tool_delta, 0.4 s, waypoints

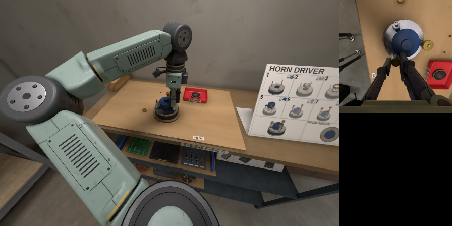R 21 322 399, 0 100 0, 20 0 98, 20. Base. Camera 437, 0 70 71, 100 0 0

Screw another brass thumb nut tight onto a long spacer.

R500501500500500598491 B500500500
